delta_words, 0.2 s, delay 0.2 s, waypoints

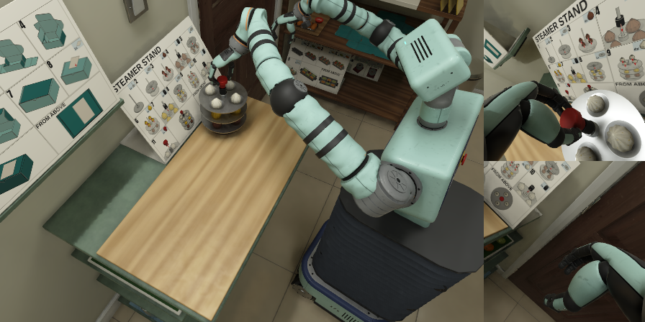R 156 769 1113, 0 100 0, -88 0 47, 43, tips 13 12 104, 20 67 105, 5 68 106. L -52 737 854, 0 100 -1, 89 0 45, 27, tips 13 -20 104, 20 -60 105, 5 -59 104. Base. Camera 1795, 1 81 59, 100 -1 0

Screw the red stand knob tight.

R right 0 tipright 1 close 1t500500500i500500500m500499500 L left 1 near 1 cw 42 close 15t501487497i500504499m500503499 B500500500
